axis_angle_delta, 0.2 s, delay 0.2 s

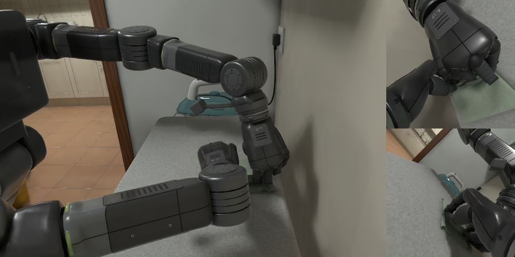R 535 -17 902, 8 58 -81, -26 80 54, 0, tips 15 37 125, 24 48 125, 8 50 127, -10 43 56, -22 42 51. L 632 -18 901, 13 39 -91, -23 91 35, 0, tips 15 -36 126, 24 -48 125, 7 -48 126, -10 -43 56, -22 -42 51. Camera 575 -519 1254, -15 90 -42, 99 13 -7

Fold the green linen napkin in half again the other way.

right position: 0.0 0.2 -0.1; rotation: 0.01 -0.98 -0.21 0.3; gripper: 0.0; thumb: 0.3 2.4 -1.0; index: -0.3 -1.0 -0.4; middle: -0.3 -1.3 -0.7; ring: -0.1 0.0 0.0; little: 0.1 -0.1 0.1
left position: 0.0 0.3 0.0; rotation: -0.18 -0.91 -0.37 0.1; gripper: 0.0; thumb: 0.2 -2.7 -1.1; index: -0.4 1.0 -0.4; middle: -0.2 1.1 -0.6; ring: 0.0 0.0 0.0; little: 0.0 0.0 0.0
